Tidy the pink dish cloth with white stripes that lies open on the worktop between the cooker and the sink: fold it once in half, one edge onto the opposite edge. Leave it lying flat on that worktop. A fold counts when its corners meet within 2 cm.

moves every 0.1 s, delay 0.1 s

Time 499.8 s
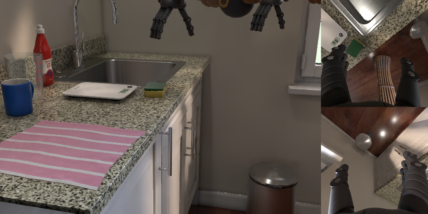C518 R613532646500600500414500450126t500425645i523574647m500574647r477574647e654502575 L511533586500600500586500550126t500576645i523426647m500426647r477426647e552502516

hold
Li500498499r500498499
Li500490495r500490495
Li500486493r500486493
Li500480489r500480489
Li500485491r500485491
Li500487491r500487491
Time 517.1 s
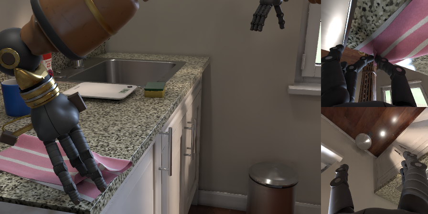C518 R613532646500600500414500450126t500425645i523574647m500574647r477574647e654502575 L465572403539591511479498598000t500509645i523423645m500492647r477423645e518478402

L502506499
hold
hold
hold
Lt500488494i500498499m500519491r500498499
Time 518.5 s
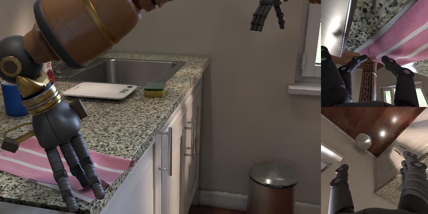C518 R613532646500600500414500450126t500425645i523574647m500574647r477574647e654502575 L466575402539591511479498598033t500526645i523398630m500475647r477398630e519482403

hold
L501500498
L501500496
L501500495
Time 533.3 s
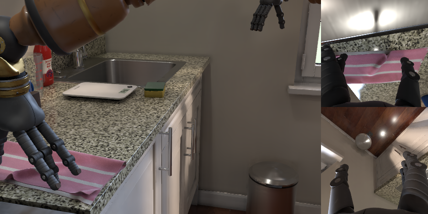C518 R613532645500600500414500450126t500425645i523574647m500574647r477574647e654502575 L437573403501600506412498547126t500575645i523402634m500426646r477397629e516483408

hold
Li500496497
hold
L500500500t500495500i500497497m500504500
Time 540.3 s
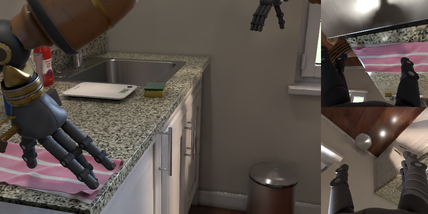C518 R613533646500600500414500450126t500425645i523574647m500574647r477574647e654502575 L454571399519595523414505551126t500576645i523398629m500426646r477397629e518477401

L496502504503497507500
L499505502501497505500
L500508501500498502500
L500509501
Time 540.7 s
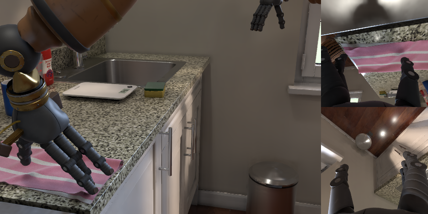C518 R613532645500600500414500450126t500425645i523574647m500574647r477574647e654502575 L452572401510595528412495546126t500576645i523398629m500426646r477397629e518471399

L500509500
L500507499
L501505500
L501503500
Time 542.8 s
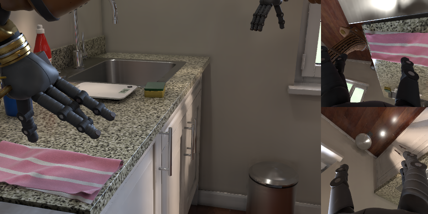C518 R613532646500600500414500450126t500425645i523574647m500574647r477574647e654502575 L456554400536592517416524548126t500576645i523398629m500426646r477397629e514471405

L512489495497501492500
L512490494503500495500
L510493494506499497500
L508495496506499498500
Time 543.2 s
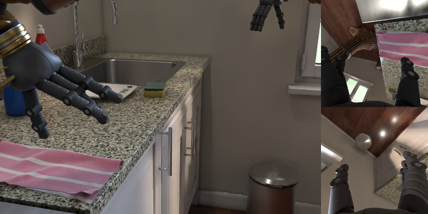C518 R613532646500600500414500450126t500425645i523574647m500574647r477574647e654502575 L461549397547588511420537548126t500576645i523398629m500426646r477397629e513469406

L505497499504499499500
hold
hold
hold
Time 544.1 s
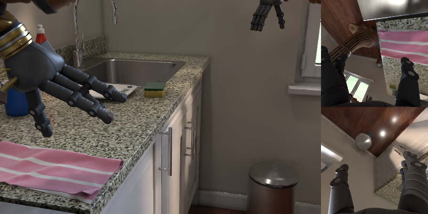C518 R613532646500600500414500450126t500425645i523574647m500574647r477574647e654502575 L463549397548587516420535549126t500576645i523398629m500426646r477397629e514469405

L488528506502499512500
L490523503507498512500
L491519502511497511500
L491520502511497511500
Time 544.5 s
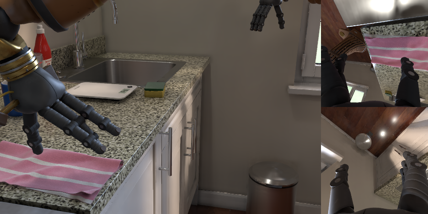C518 R613532646500600500414500450126t500425645i523574647m500574647r477574647e654502575 L457561399533593517415521548126t500576645i523398629m500426646r477397629e515472403

L491522503508497512500
L492517503503498512500
L495511502501499510500
L497509501500499508500
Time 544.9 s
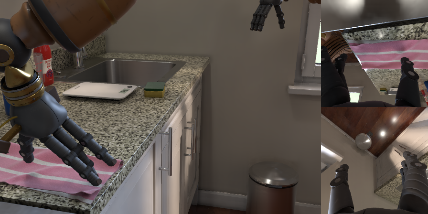C518 R613532645500600500414500450126t500425645i523574647m500574647r477574647e654502575 L453570401515594529411500546126t500576645i523398629m500426646r477397629e518473400

L498510500
L500511500
L500510500500499500500
L500508499
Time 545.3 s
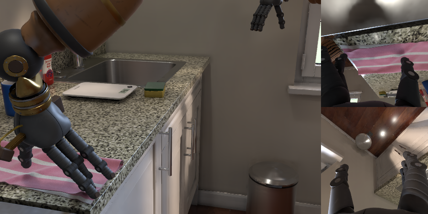C518 R613532646500600500414500450126t500425645i523574647m500574647r477574647e654502575 L452574401508595529411494546126t500576645i523398629m500426646r477397629e519474399

L500505500
L501503501
L500501503
L498500505
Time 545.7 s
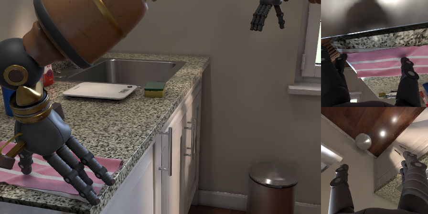C518 R613532646500600500414500450126t500425645i523574647m500574647r477574647e654502575 L452577401508595529411494545126t500576645i523398629m500425646r477397629e520478399

L497500505
L498501505m500501501
L498500505
L499500504m500502501
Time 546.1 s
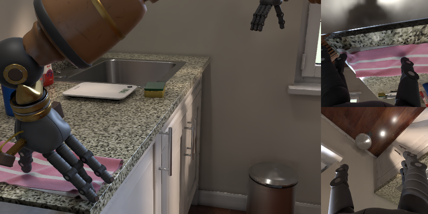C518 R613532646500600500414500450126t500425645i523574647m500574647r477574647e654502575 L451577403508595529411494545126t500576645i523398629m500425646r477397629e520479400

Lm500503501
Lm500503501
Lm500503501
L499500500
hold
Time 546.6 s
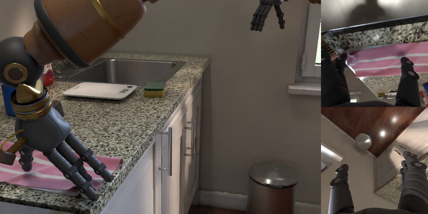C518 R613532646500600500414500450126t500425645i523574647m500574647r477574647e654502575 L451577404508595529411494545126t500576645i523398629m500425646r477397629e520479400

hold
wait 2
L500501500
L499501501
hold
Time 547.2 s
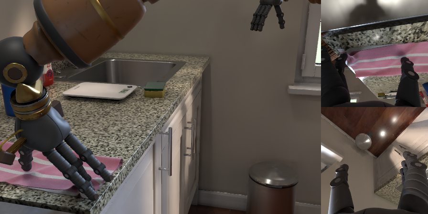C518 R613532646500600500414500450126t500425645i523574647m500574647r477574647e654502575 L451577405508595529411494545126t500576645i523398629m500426647r477397629e520479400

hold
L500501499
L501501497
L502501495
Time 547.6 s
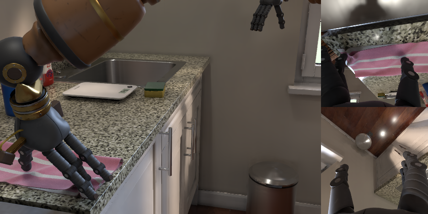C518 R613532646500600500414500450126t500425645i523574647m500574647r477574647e654502575 L451577405509595529411494545126t500576645i523398629m500426647r477397629e520479400

L502501493
L502501493
L502501494
L502501495
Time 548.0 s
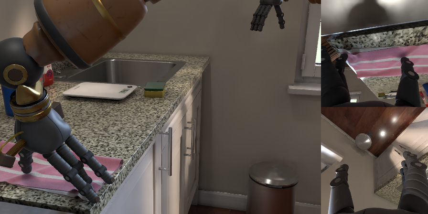C518 R613532646500600500414500450126t500425645i523574647m500574647r477574647e654502575 L452577402509595529411495545126t500576645i523398629m500427647r477397629e520479400

L501501496
L500500498m500501500
L500496499
L500491499
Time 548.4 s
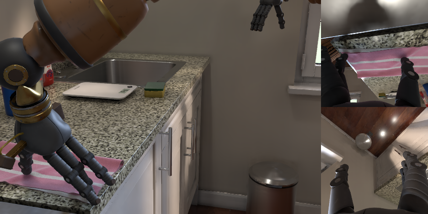C518 R613532646500600500414500450126t500425645i523574647m500574647r477574647e654502575 L452577401508595529411494545126t500576645i523398629m500427647r477397629e520479399

L500480499502501498500m500499500
L501470500503501493500
L503463499502501489500
R500500500 L507461498500502487500m500499500
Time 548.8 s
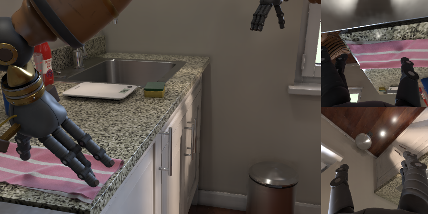C518 R613532646500600500414500450126t500425645i523574647m500574647r477574647e654502575 L453567401515594531411499546126t500576645i523398629m500427647r477397629e518472400

L508470497494503487500
L508481498488504487500
L509485498487504488500
L510485497488503489500
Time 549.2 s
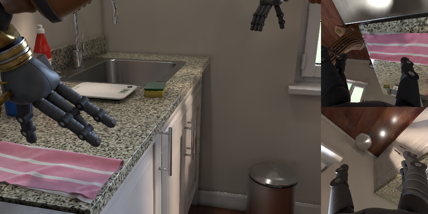C518 R613532646500600500414500450126t500425645i523574647m500574647r477574647e654502575 L456555399534592520415522548126t500576645i523398629m500426647r477397629e515470404

L512486495492502491500
L513488495498501493500
L513491495503500495500
L510494496507499497500
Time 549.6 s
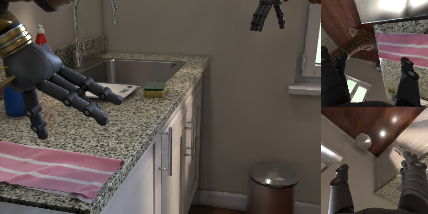C518 R613532646500600500414500450126t500425645i523574647m500574647r477574647e654502575 L461549397546588511420536548126t500576645i523398629m500426647r477397629e513467405

L505497497
hold
hold
hold
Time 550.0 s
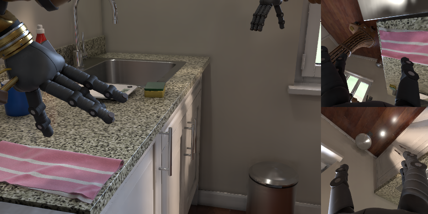C518 R613532646500600500414500450126t500425645i523574647m500574647r477574647e654502575 L463548397548587516420535549126t500576645i523398629m500426647r477397629e513466405

L501499500
L501499499
hold
R500500500
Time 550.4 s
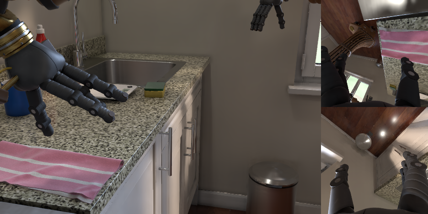C518 R613532645500600500414500450126t500425645i523574647m500574647r477574647e654502575 L463548396547587516420535549126t500576645i523398629m500426647r477397629e513466405

hold
hold
hold
hold
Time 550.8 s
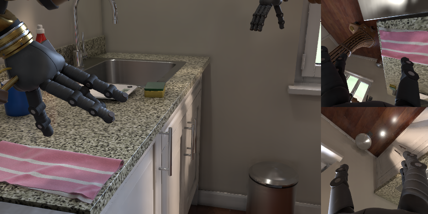C518 R613532646500600500414500449126t500425645i523574647m500574647r477574647e654502575 L463548396547587516420535549126t500576645i523398629m500426647r477397629e513466405

hold
hold
hold
hold
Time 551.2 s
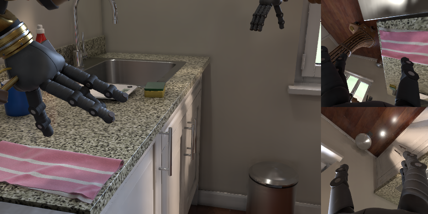C518 R613532646500600500414500449126t500425645i523574647m500574647r477574647e654502575 L463548396547587516420535549126t500576645i523398629m500426647r477397629e513466405

done
